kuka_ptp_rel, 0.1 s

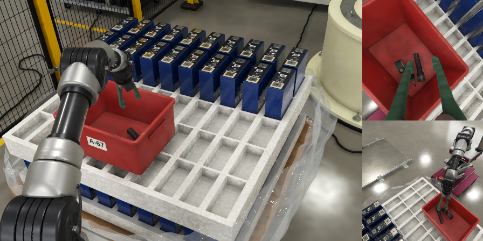R joints -23 66 2 57 4 31 138, 754 336 646, 36 23 -91, 85 -49 21, 52. Torso joints 5. Camera -239 -504 1558, 66 41 -63, 48 -87 -6

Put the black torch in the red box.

PTP_REL {A1 -0.09, A2 -0.59, A3 -0.11, A4 0.00, A5 0.06, A6 0.61, A7 0.06}
